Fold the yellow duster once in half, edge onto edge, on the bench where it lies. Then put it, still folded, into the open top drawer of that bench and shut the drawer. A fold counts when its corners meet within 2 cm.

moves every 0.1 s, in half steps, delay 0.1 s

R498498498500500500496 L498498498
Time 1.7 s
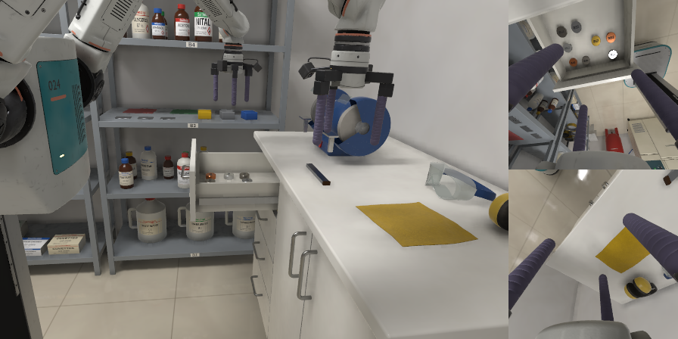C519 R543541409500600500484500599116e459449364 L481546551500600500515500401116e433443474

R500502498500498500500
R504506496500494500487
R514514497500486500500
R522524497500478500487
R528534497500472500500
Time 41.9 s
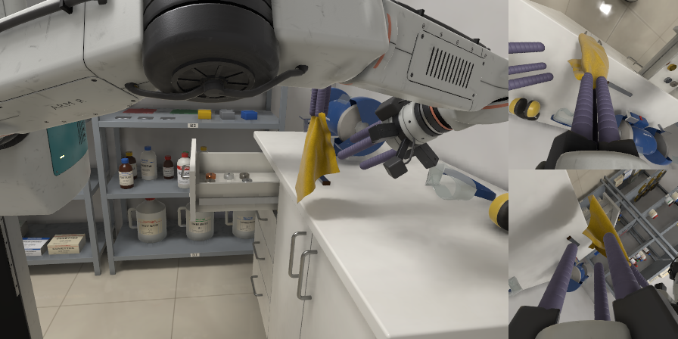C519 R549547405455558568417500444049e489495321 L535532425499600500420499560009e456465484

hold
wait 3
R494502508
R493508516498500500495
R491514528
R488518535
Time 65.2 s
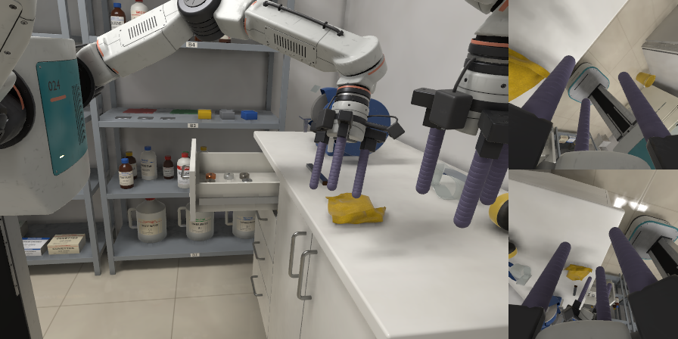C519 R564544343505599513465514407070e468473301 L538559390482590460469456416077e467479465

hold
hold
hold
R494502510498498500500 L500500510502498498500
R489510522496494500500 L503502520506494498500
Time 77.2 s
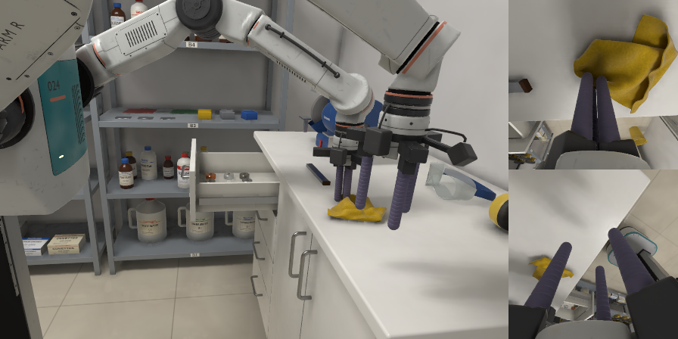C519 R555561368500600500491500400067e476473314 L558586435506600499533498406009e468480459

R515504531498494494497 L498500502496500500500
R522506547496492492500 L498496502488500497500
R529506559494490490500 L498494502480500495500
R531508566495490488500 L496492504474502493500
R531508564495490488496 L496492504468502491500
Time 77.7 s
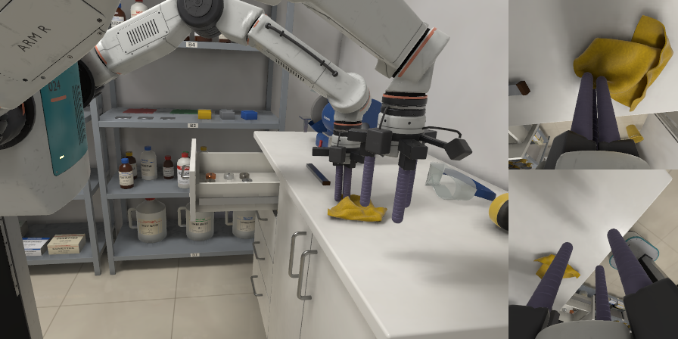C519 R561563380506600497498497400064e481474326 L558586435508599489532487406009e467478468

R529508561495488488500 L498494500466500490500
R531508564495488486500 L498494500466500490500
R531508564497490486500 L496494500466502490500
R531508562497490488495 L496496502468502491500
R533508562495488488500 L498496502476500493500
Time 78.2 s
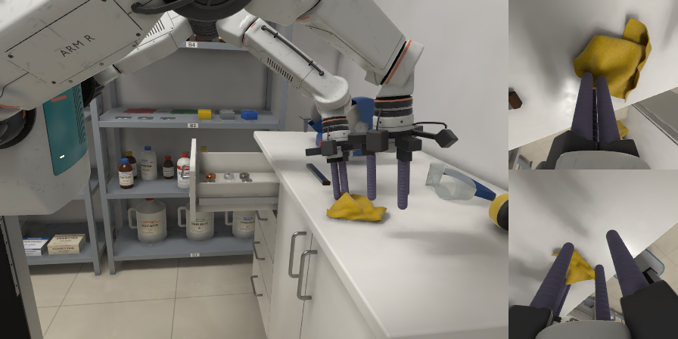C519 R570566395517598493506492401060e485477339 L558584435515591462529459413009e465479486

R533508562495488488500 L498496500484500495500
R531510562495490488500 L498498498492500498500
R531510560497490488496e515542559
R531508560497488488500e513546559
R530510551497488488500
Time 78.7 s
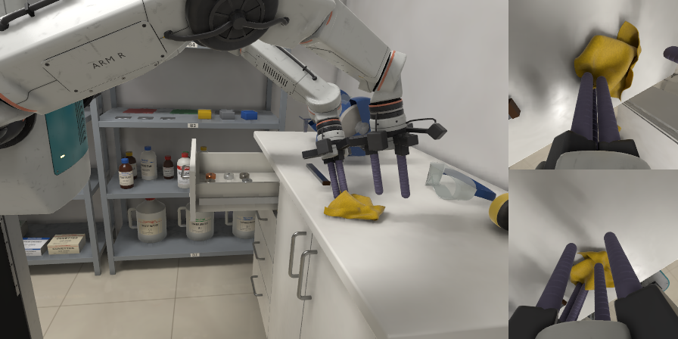C519 R579569413527596490516486402051e488485356 L558584436519585450527447420009e464482496

R520520539496492490500
R513530519498496492500
R506534504
R500534494
R498526492
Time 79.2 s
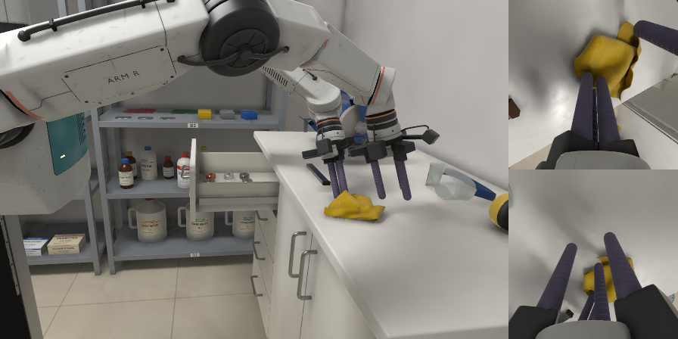C519 R585577422534593490521482404051e490493366 L558584435519585450527447420009e464482495

R498518490
R496516490
R498514490
R502508490
R505504488
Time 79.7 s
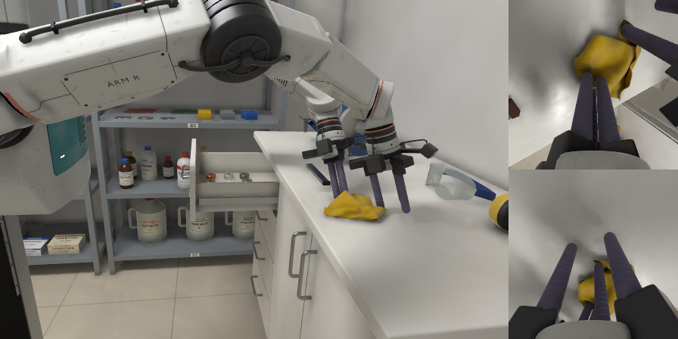C519 R585582420535593490521482404051e491494364 L558584435519585450527447420009e464482495

R509502484
R515502481
R517502479
R519502479
R519502479
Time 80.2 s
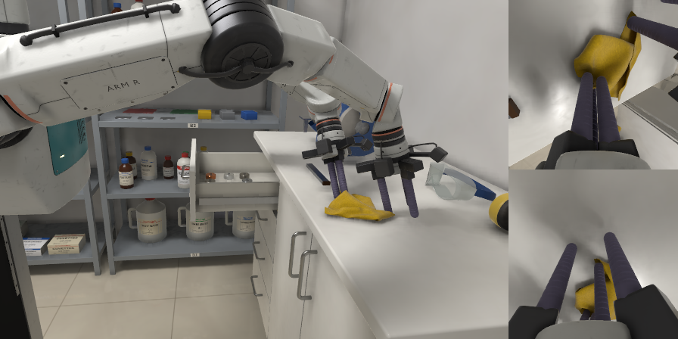C519 R589583416534593490521482404051e492496363 L558584435519585450527447420009e464482495

R517502479
R517502479
R517502477
R515502477
R515502477
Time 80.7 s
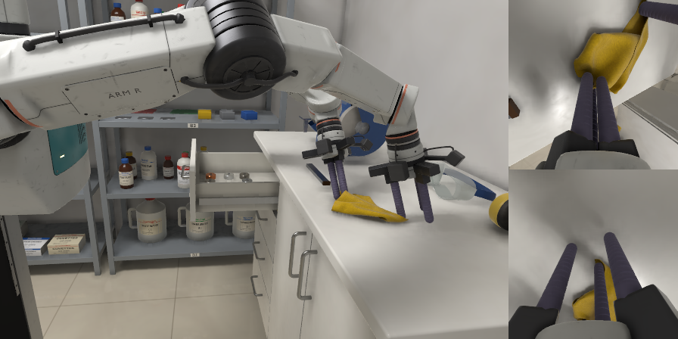C519 R594583410534593490521482404051e493500362 L558584435519585450527447420009e464482495

R515502477
R515500477
R511496480
R507488484
R499474486
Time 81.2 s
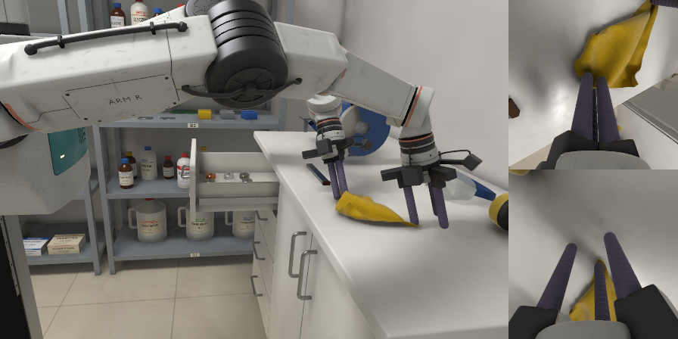C519 R598582405534593490521482404051e494502361 L558584435519585450527447420009e464482495

R489460485
R481450481e495472474
R477448477e495470470
R479456481
R483468487
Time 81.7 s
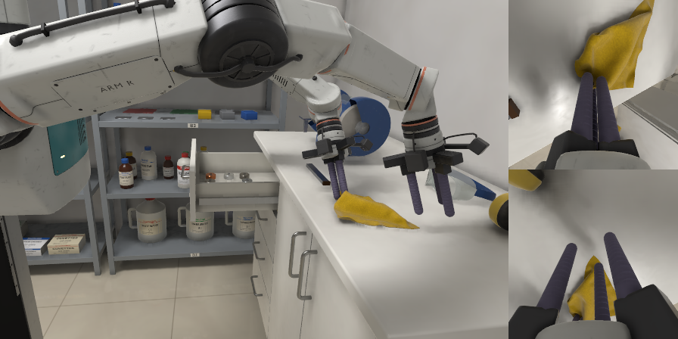C519 R595571400535593490521482404051e491491352 L558584435519585450527447420009e464482495

R488484493
hold
hold
R498498498
hold
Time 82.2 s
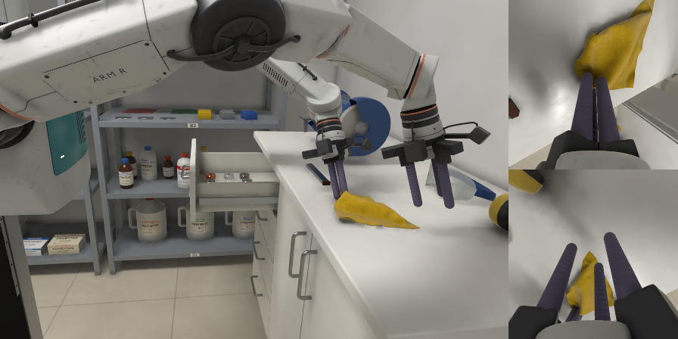C519 R594568399535593490521482404051e491489351 L558584435519585450527447420009e464482495

hold
hold
R498498498
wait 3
R488498499502504502500
R478500501504508506504
R462500502506516510500
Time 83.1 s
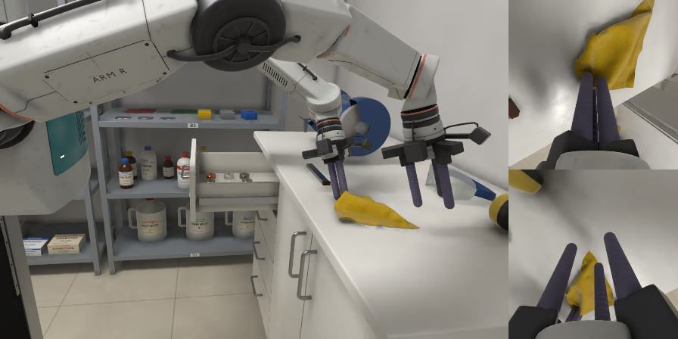C519 R593568399534594490520483404051e491489351 L558584435519585450527447420009e464482495

R446502505507522514508
R436504507509526516500
R430504507511530519503
R428504507513530519500
R430504507511530519503
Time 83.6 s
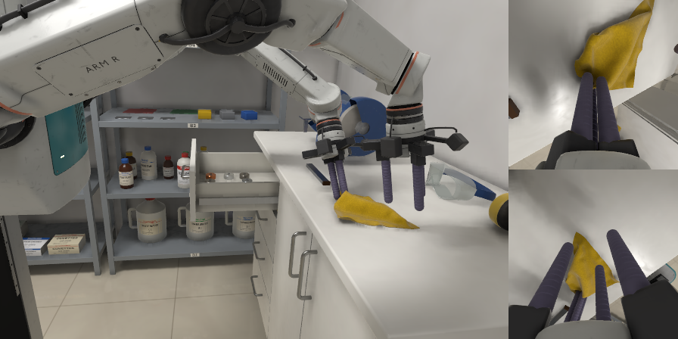C519 R579570401519598492500492400062e489484348 L558584435519585450527447420009e464482495

R430508507511528521500e499498484
R431510511511526519500e501502482
R439518515507520514500
R447524520504512508500
R455528522502504504500
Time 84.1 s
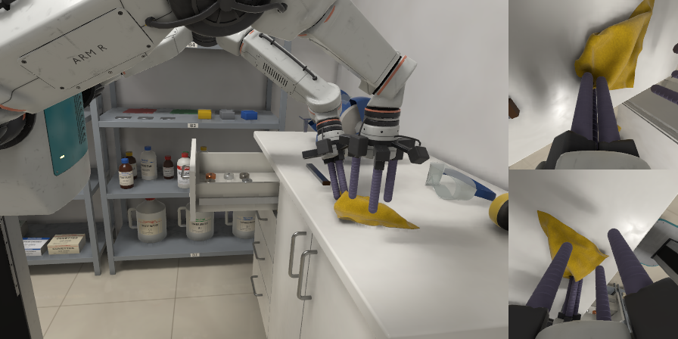C519 R561573404503600499476500403065e486480343 L558584435519585451527447420009e464482495

R463528522
R473522517
R484512509
R492504504
hold
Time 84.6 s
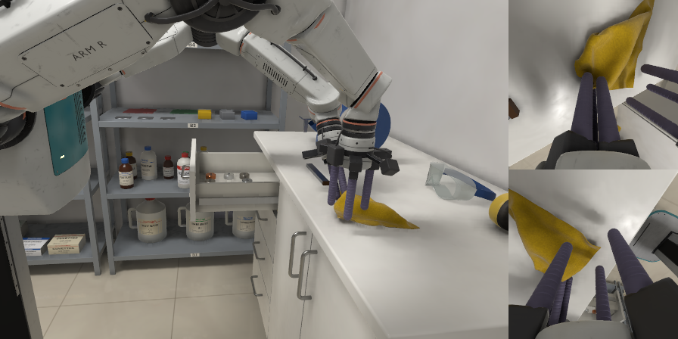C519 R552579409502600500474500403065e486479344 L558584435519585450527447420009e464482495

hold
hold
R498500500
R498504502502502500500
R498506504
R498506506
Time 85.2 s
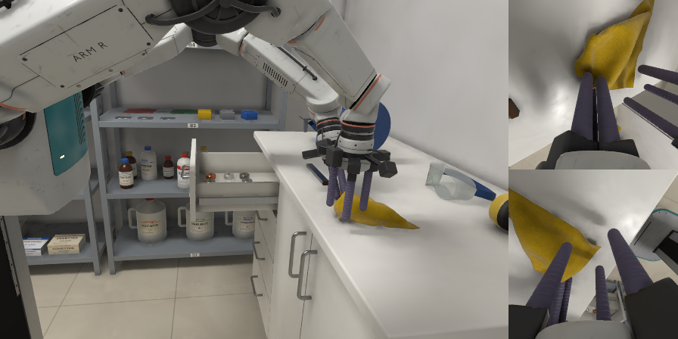C519 R552581409501600501474501404065e486480344 L558584435519585450527447420009e464482495

R500506506
R500506506
R498506506
R498506504
R498506502
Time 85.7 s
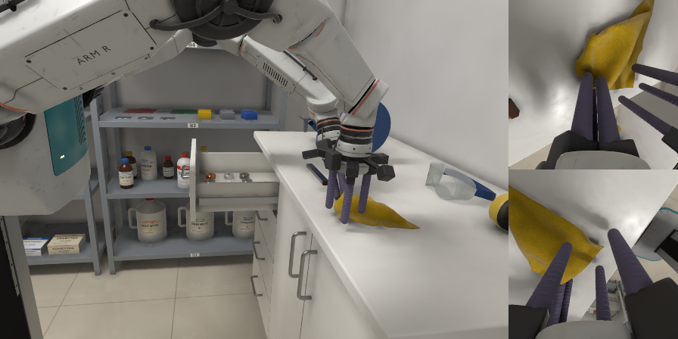C519 R552583411501600501474501404065e487481346 L558584435519585450527447420009e464482495

R498506502
R498506500
R498506500
R498508500
R498508500
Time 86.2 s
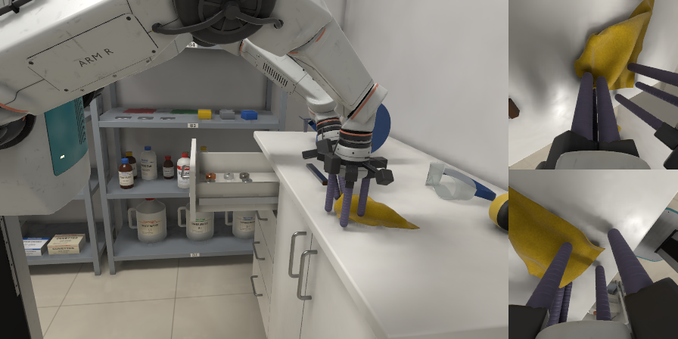C519 R552585412501600501474501404065e488482346 L558584435519585450527447420009e464482495

R498506498
R498498500 L498498500
R498498498
hold
hold
hold
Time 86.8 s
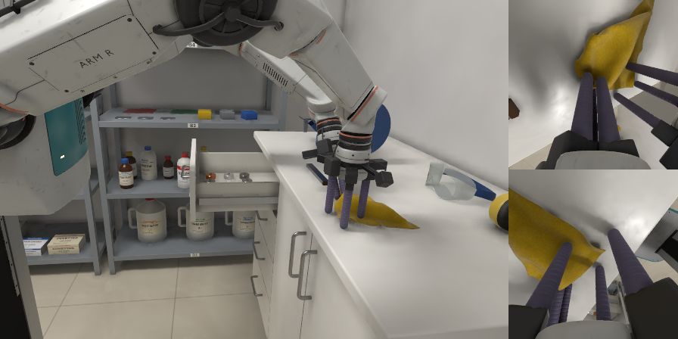C519 R552586411501600501474501404065e488482346 L558584435519585450527447420009e464482495

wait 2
R498500500
R498502500500500500494
R500502500
R502504500500500500487
R504504500
R504504500500500500492
R506504502
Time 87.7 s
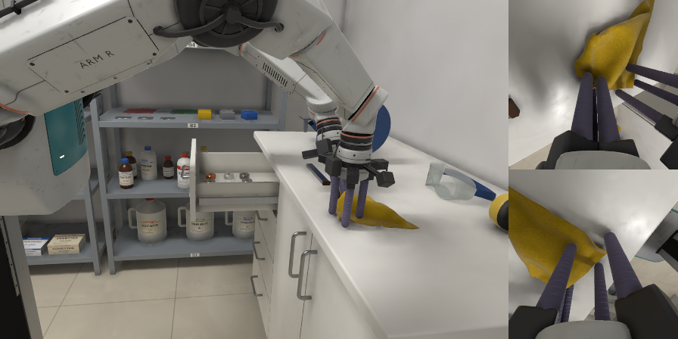C519 R554586412502600501473501404045e488483347 L558584435519585450527447420009e464482495

R506504502500500500493
R506504502
R506504502500500500492
R506504500
R504506500500500500490
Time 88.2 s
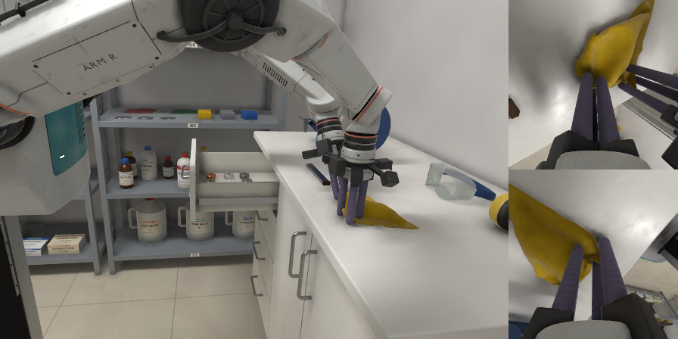C519 R556586412502600501473502404029e489484348 L558584435519585450527447420009e464482495

R504506502500500498500
R504506502500498498494
R506506502
R506506502500500500493
R506504502500500498493
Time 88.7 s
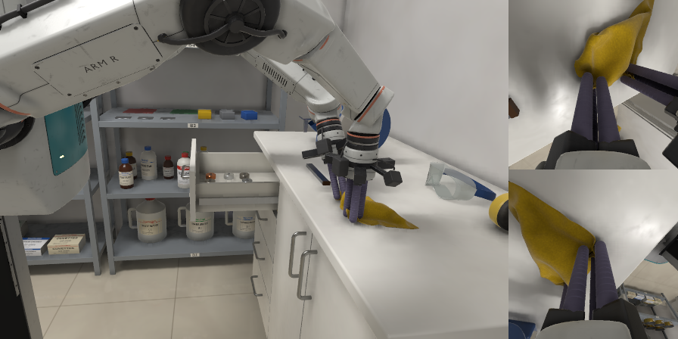C519 R558586413504600501474502404010e489485349 L558584435519585450527447420009e464482495

R504504502
R502506500500500498495
R500504500500500500495
R500504498500500500495
hold
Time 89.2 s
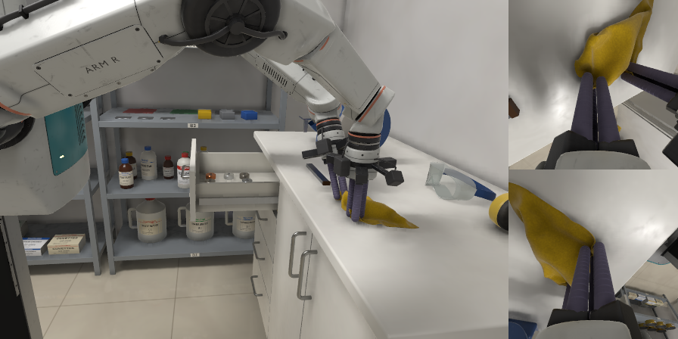C519 R559586413505600501474503404009e489485350 L558584435519585450527447420009e464482495

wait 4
R498502498 L498496500
R500500498 L498494500
R500494500 L500492498
R500486500 L500488498
R500478500 L500482500
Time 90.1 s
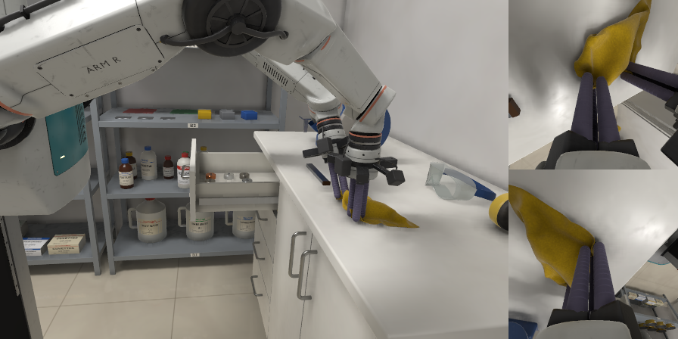C519 R560585413505600501474503404009e489485350 L558583435519585450527447420009e464482495

R498474500 L498480500
R500472500 L498476500
R500468500 L500472500
R500464500 L502466500
R502460500 L502462500
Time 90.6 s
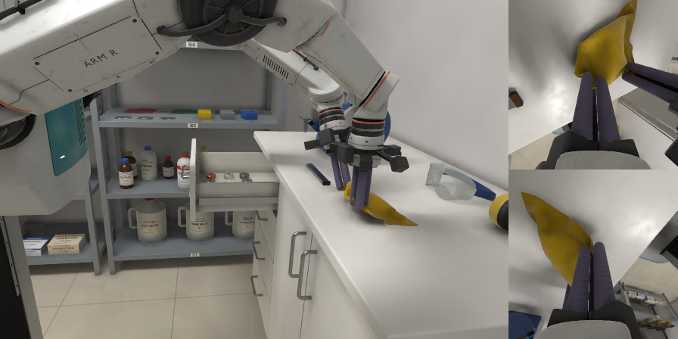C519 R560577414505600501474503404009e487481349 L559576436519585450527447420009e462479495

R502458498 L502460500
R500458498 L500458500
R498458500 L498458498
R498456500 L498458498
R496456498 L496458500
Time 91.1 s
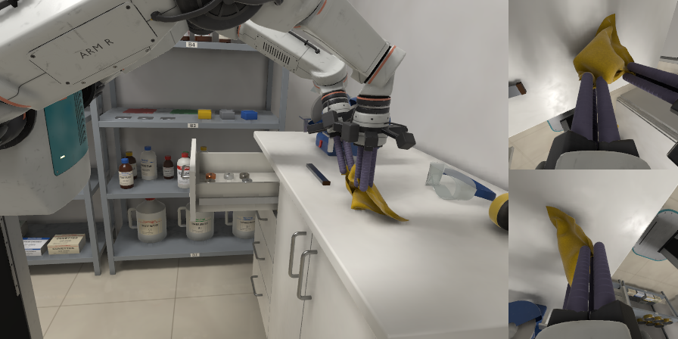C519 R561567414505600501474503404009e486478349 L560566435519585450527447420009e460475494

R494458498 L492460500
R490458500 L490458498
R488460497 L490458498
R488462497 L488462497
R484466497 L484466497
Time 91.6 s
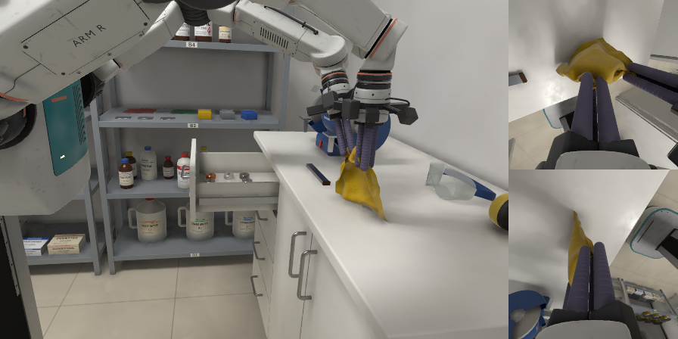C519 R559555413505600501474503404009e482472348 L558554435519585450527447420009e455468494

R480468495 L480468497
R478472495 L478472497
R478476497 L478476497
R480480497e498498492 L480480497
R486486497 L486486497
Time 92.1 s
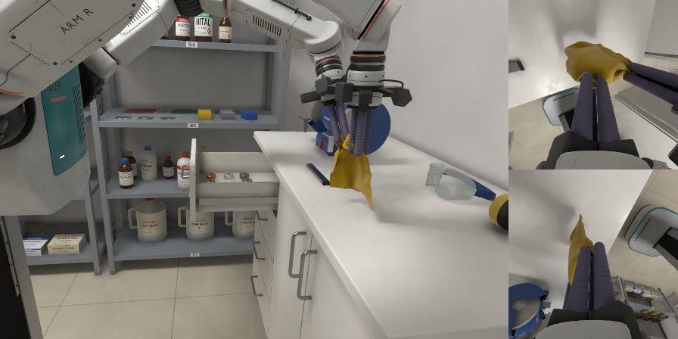C519 R554548413505600501474503404009e479468346 L553547435519585450527447420009e451464495

R492490498 L492492498
L496496498
hold
hold
hold
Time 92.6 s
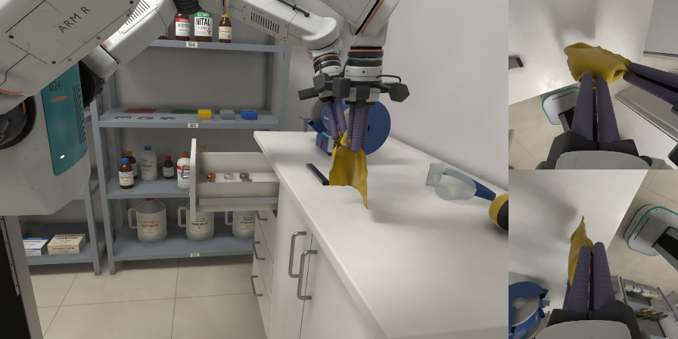C519 R553547412505600501474503404009e478467345 L552546434519585450527447420009e450462495

hold
L496498498
hold
L498498498
hold
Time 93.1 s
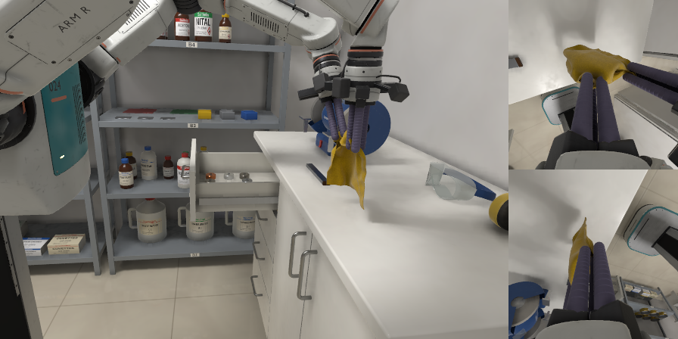C519 R553547412505600501474503404009e478467345 L552546434519585450527447420009e450462495

hold
hold
hold
hold
hold
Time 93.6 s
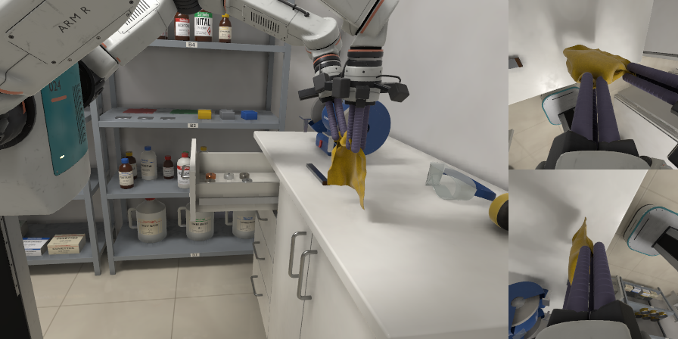C519 R553547412505600501474503404009e478467345 L552546434519585450527447420009e450462495

hold
hold
hold
hold
hold
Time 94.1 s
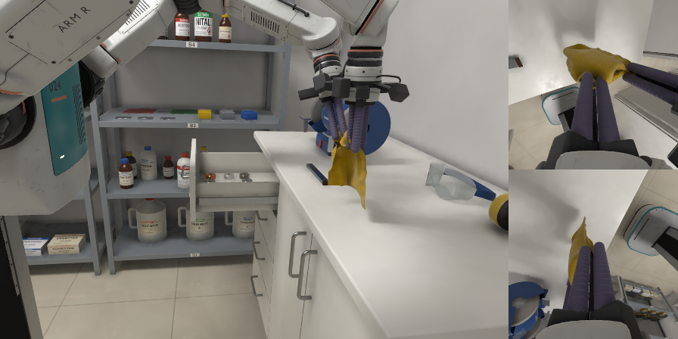C519 R553547412505600501474503404009e478467345 L552546434519585450527447420009e450462495

R494498498 L494498498
R488498497 L488498497
R482498495 L480498497
R476498495 L474498497
R470498495 L470500495
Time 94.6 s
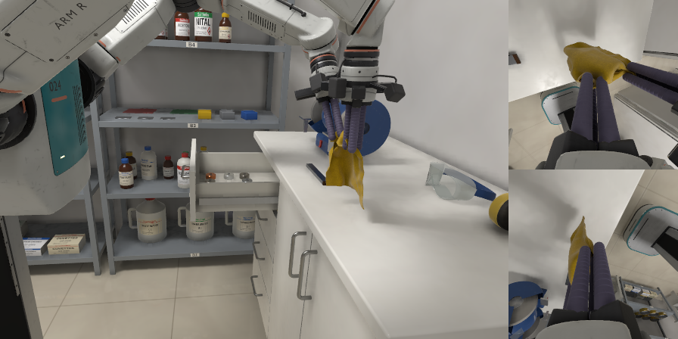C519 R551547412505600501474503404009e477466343 L549546434519585450527447420009e448461496

R470498495 L470500495
R472500495 L472500495
R474502495 L474504497
R478506495 L480506497
R486510497 L486508497
